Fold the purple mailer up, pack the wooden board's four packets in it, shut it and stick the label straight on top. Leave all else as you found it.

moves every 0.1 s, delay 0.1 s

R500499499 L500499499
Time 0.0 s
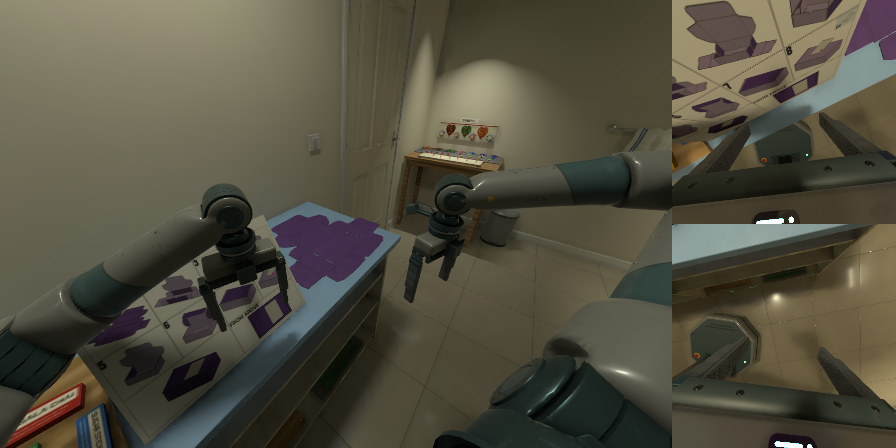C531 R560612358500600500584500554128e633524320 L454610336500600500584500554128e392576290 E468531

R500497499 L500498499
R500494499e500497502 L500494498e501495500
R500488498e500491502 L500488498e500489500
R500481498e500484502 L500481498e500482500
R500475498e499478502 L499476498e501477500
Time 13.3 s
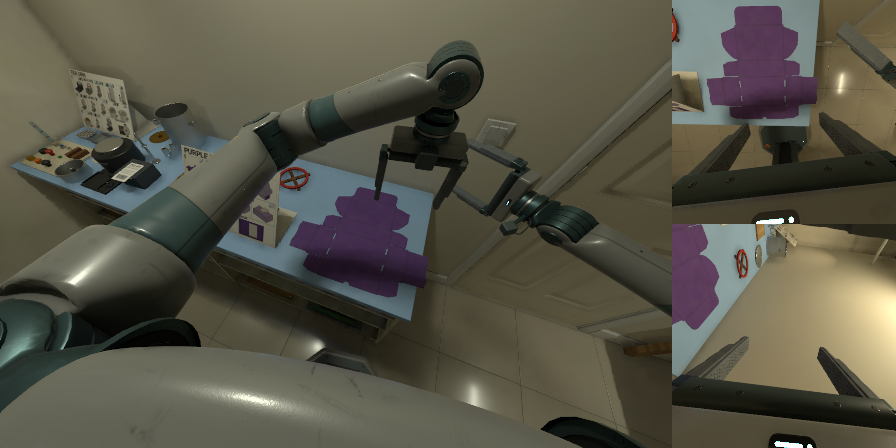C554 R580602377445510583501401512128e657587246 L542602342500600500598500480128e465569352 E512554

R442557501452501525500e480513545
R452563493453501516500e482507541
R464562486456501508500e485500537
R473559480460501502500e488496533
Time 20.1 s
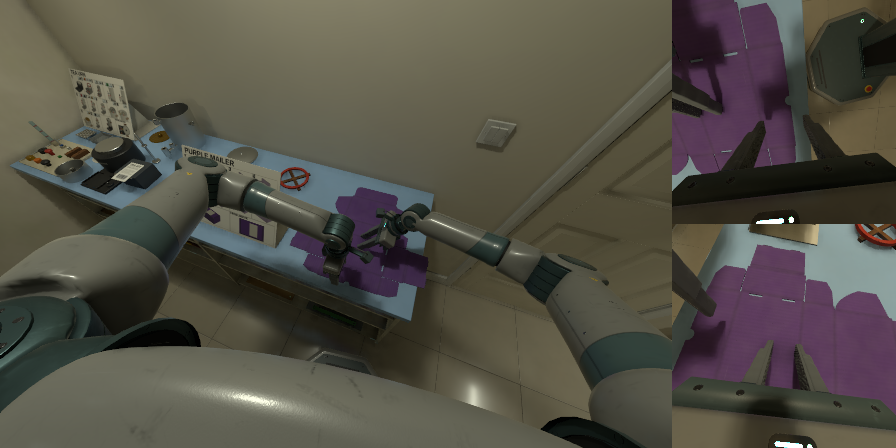C554 R524689367448583518533500594039e615610294 L502680331502600505467505406070e421590347 E512554

R522509483 L527500489
R530509479 L530499486
R534509478 L532499484
R536509478 L531499484
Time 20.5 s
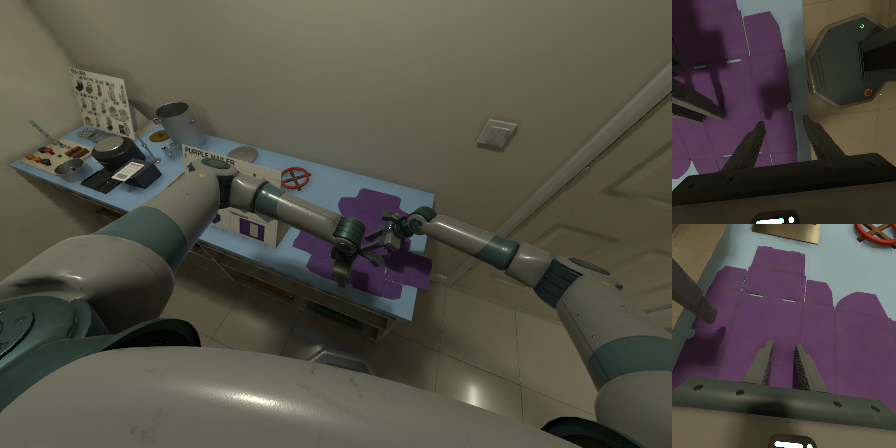C554 R528688364447583519533500594039e620609291 L510680328502600505467505406070e430592347 E512554

R535509479 L526500487
R533508480 L520500490
R524508485 L513500494
L507499496
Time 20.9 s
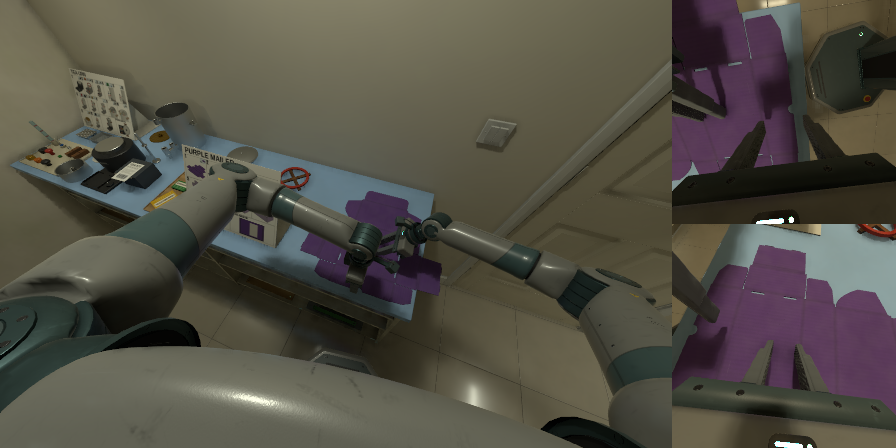C554 R538688358446582519533500594039e628607285 L518680324502600505467505406070e439595347 E512554

R507508495
hold
hold
hold
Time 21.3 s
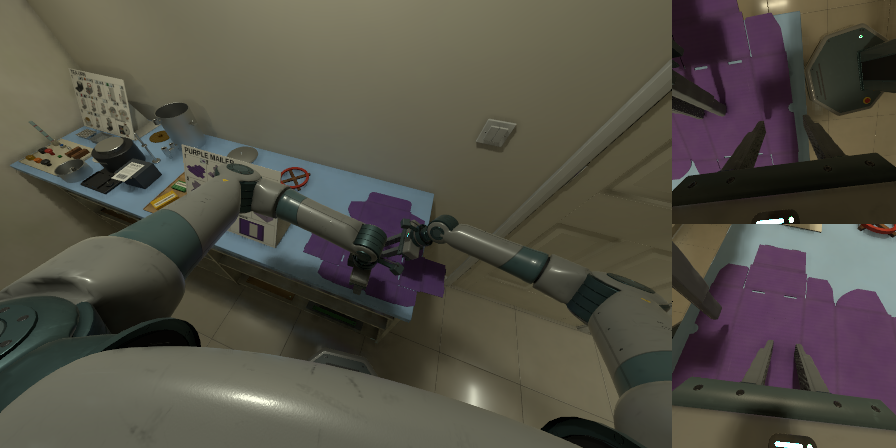C554 R541688357446582519533500594039e630607283 L520680323502600505467505406070e441595347 E512554

hold
hold
L499500501
hold
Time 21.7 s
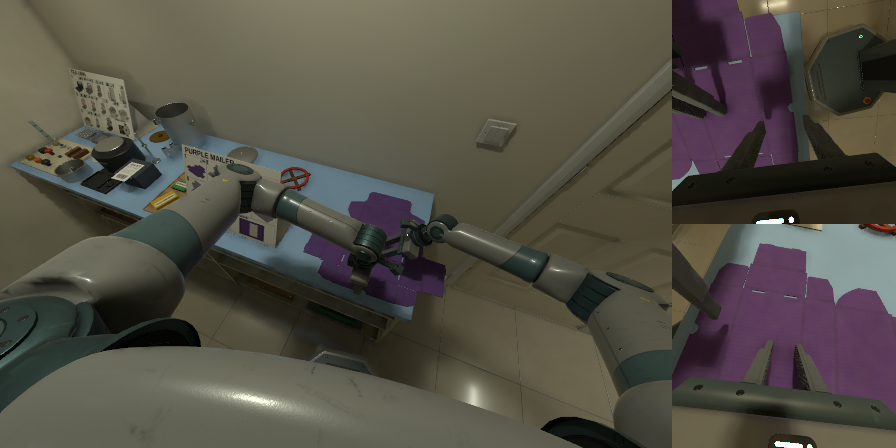C554 R541688357447583519533500594039e630607283 L520680323502600505467505406070e441595347 E512554

hold
hold
hold
L499510502
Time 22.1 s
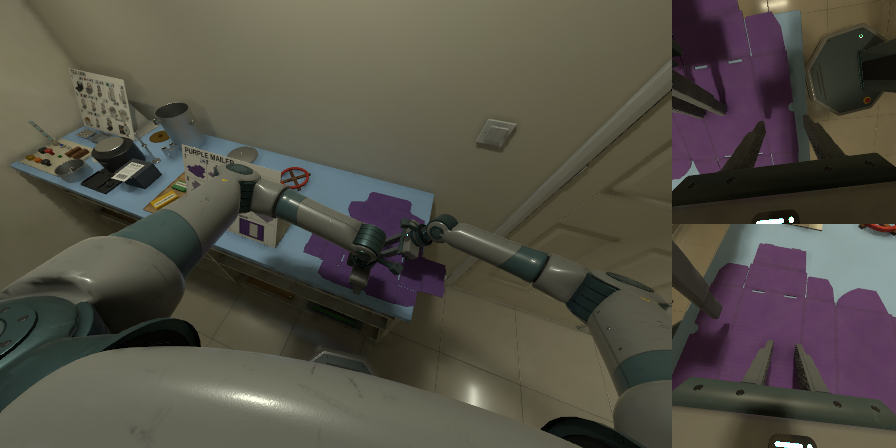C554 R541688357447583519533500594039e630607283 L520680323502600505467505406070e440595347 E512554

L497520504
L495529505e497510495
L495529506500501500500
R503510497 L498522508499501500500
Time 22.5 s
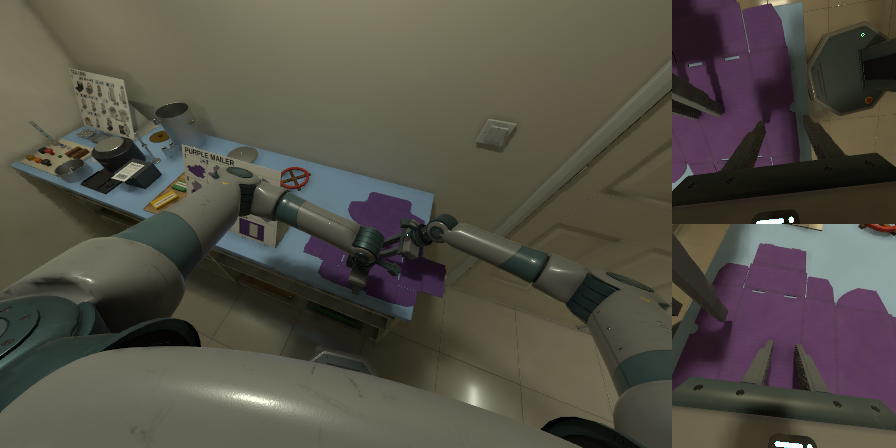C554 R541688357447583519533500594039e630607283 L519685324502600505467505406070e440598346 E512554

R502511497 L501514509
R502512496 L503506509498500500500
R501512495 L503502510
R501512494 L503501510500500500500
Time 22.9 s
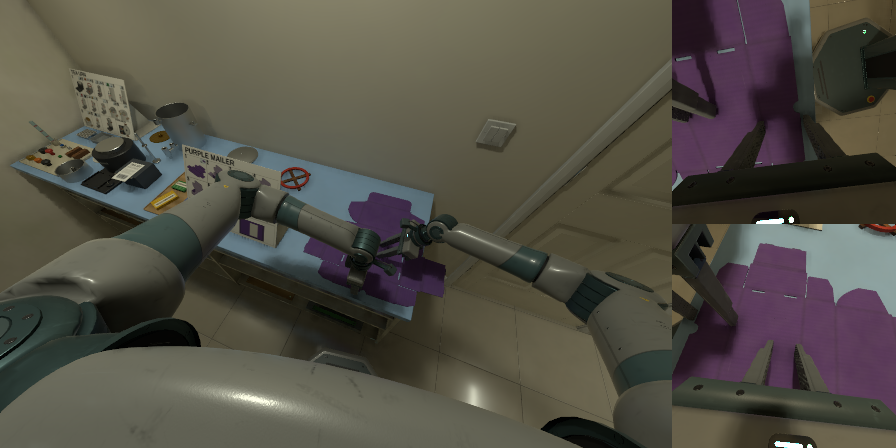C554 R541689358447583519533500594039e630607284 L519690327501600503466504406070e440599345 E512554

R501512493 L503498510
L504493512
R500512492 L504488512
L505482512
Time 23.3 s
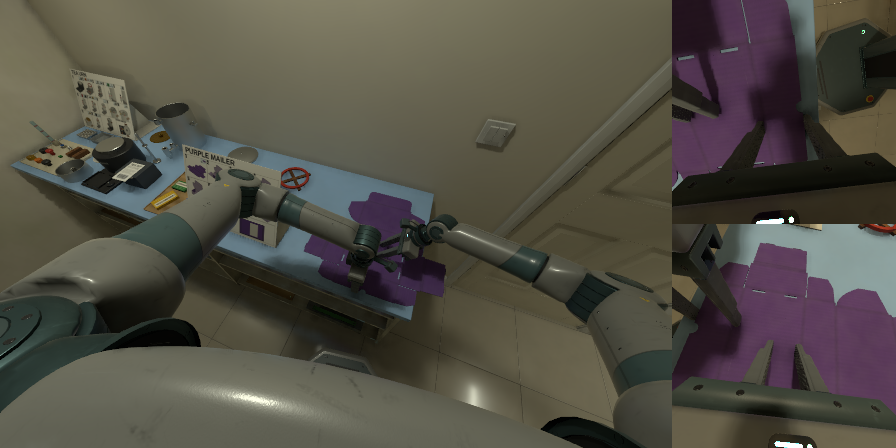C554 R541688358447583519533499594038e630607284 L519690329501600502466502406072e440598346 E512554

L505479511
L506477513502499499507
L506478515
R499512493 L504482510
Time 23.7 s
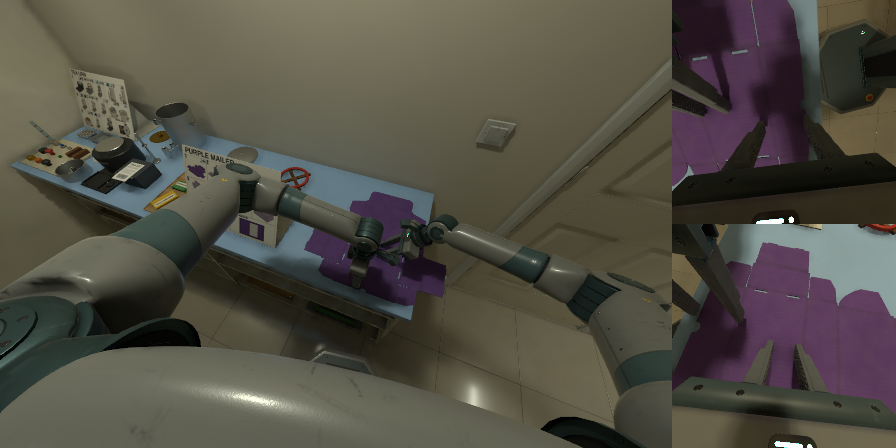C554 R541688357448583519534499594038e630607283 L521684332501600503466503406070e440595347 E512554

R499512494 L503484508
R500511496 L500489500
R500511497 L496495490
R500511498 L493501482
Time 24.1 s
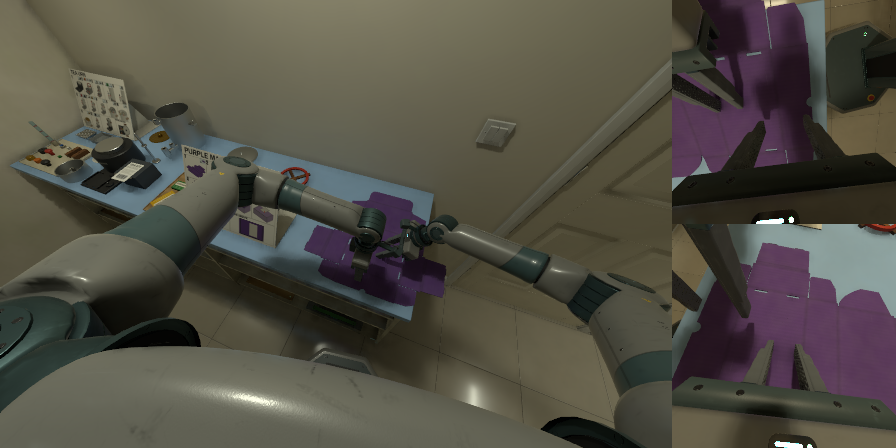C554 R541688357447583519534500594038e630607283 L522679334501600503466503406070e440591348 E512554

R501511498 L491507479
L492514480501500500500
L493518483501500499500
L495516489
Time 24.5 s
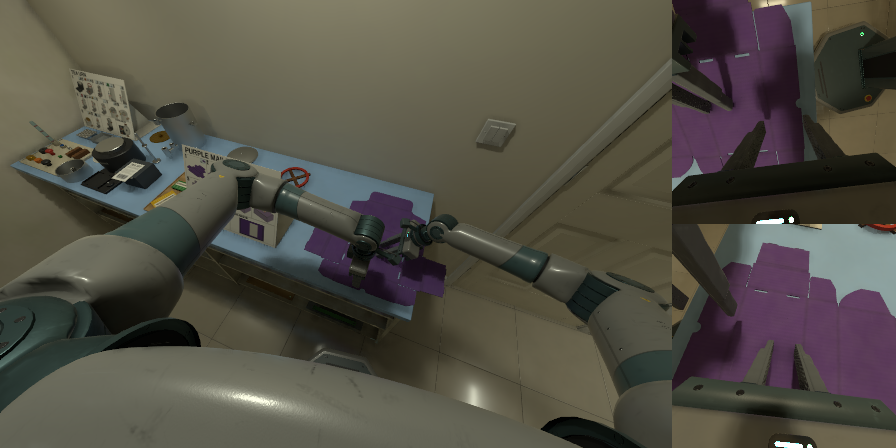C554 R541688357447583519534500594038e630607284 L519681329501600504466504406070e439594348 E512554

L497510494
L499504498501500500500
hold
L500500500
